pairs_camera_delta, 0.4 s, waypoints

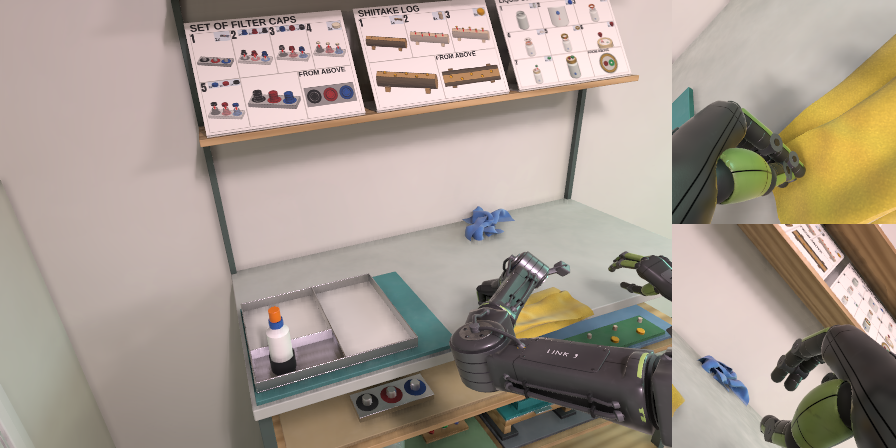R 691 126 1034, -15 14 98, -43 -90 6, 31, tips 15 24 124, 24 70 125, 6 70 125, -10 41 66, -21 39 60. L 410 231 1072, 8 90 42, 22 39 -89, 0, tips 15 -50 124, 25 -48 125, 5 -48 124, -10 -43 56, -22 -42 51. Base. Camera 699, -9 -91 -41

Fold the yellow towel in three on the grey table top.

R: position x=+8 y=+13 z=+1 rotation rx=-6.2 ry=-0.1 rz=+10.5 grip=-1 thumb thumb_x=+0 thumb_y=+0 thumb_z=+0 index index_x=+0 index_y=-1 index_z=+0 middle middle_x=+0 middle_y=-1 middle_z=+0 ring ring_x=+0 ring_y=+0 ring_z=-1 little little_x=+0 little_y=+0 little_z=+0 | L: position x=+0 y=+2 z=+1 rotation rx=-0.1 ry=+0.1 rz=-0.1 thumb thumb_x=+5 thumb_y=-31 thumb_z=-18 index index_x=-7 index_y=+16 index_z=-8 middle middle_x=-1 middle_y=+15 middle_z=-9 ring ring_x=+0 ring_y=+0 ring_z=+0 little little_x=+0 little_y=+0 little_z=+0 | base forward=+0 left=+0 turn_left=+0.0
